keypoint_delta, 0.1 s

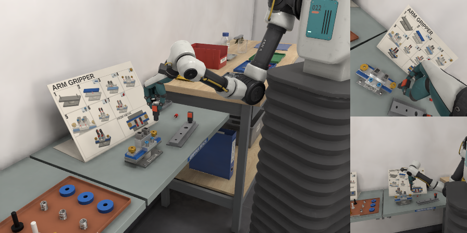R -76 414 1024, 1 100 0, -88 1 47, 9, tips 15 29 124, 16 62 125, 7 45 63, -10 43 56, -22 42 51. Base. Camera 591, 0 41 91, 100 1 0

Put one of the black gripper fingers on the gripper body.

R472488464491500506507499498t501513497i501486496m500500501r500500500l500500500 B500500500
